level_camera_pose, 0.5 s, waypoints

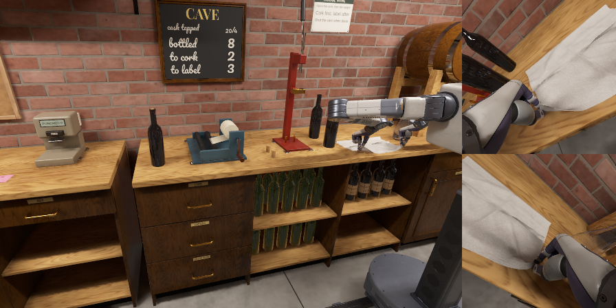R 1093 545 1484, 0 100 -2, -26 2 96, 0, tips 15 38 125, 16 52 126, 7 45 63, -10 42 56, -22 41 51. L 779 545 1396, 0 100 -1, 27 -1 -96, 0, tips 13 -40 125, 16 -53 126, 7 -45 62, -10 -42 56, -22 -42 51. Base. Camera 1480, 0 39 92, 100 -1 0
R773636621500600498474502596000t500500500i500500500m500500500r500500500l500500500 L695636599500600499527499404000t500500500i500500500m500500500r500500500l500500500 B500500500

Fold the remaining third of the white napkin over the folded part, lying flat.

R773635621t501513496i502487496m500499501 L695635599500600498527498404000t503488496i503513495m500500501
